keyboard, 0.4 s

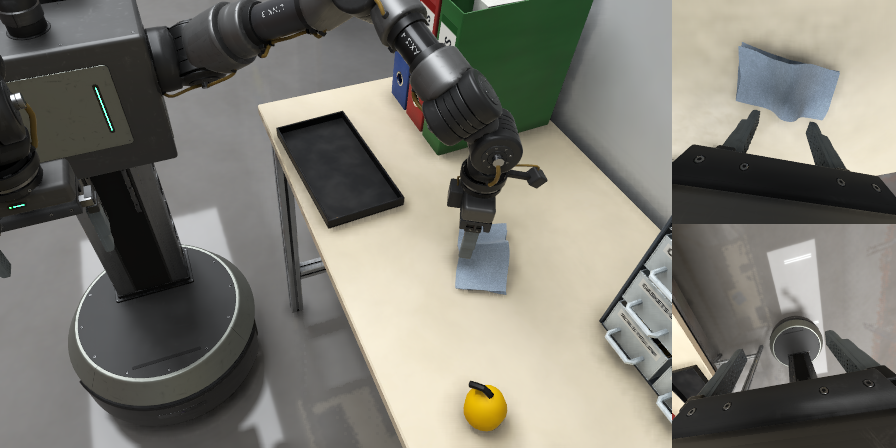R -343 519 414, 0 100 0, -94 0 -34, 110. L 224 707 603, 0 100 0, -18 0 -98, 65. Camera 769, 0 75 66, 100 0 0

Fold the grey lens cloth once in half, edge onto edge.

L> f1 x58
